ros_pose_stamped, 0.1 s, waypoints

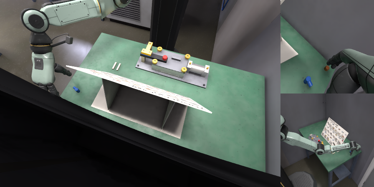R 778 -288 877, 2 1 -100, 98 18 2, 115, tips 19 -13 148, 31 125 149, 8 126 150, -13 48 79. Base. Camera 914 135 1405, -37 -14 -92, -33 94 -1
pose: {position: {x: 0.7778, y: -0.2885, z: 0.8770}, orientation: {x: 0.642, y: 0.767, z: 0.009, w: 0.005}}
gripper: {position: 0.1152}
thumb: {thumb_x: 0.0194, thumb_y: -0.0127, thumb_z: 0.1475}
index: {index_x: 0.0309, index_y: 0.1254, index_z: 0.1491}
middle: {middle_x: 0.0081, middle_y: 0.1257, middle_z: 0.1499}
ring: {ring_x: -0.0134, ring_y: 0.0482, ring_z: 0.0793}
base: {forward: 0.0000, left: 0.0000, turn_left: 0.000}

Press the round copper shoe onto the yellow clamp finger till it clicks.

pose: {position: {x: 0.7952, y: -0.2876, z: 0.8680}, orientation: {x: 0.645, y: 0.764, z: 0.010, w: 0.007}}
thumb: {thumb_x: 0.0195, thumb_y: -0.0121, thumb_z: 0.1478}
index: {index_x: 0.0309, index_y: 0.1257, index_z: 0.1494}
middle: {middle_x: 0.0080, middle_y: 0.1259, middle_z: 0.1499}
ring: {ring_x: -0.0135, ring_y: 0.0482, ring_z: 0.0794}
base: {forward: -0.0010, left: 0.0000, turn_left: 0.000}
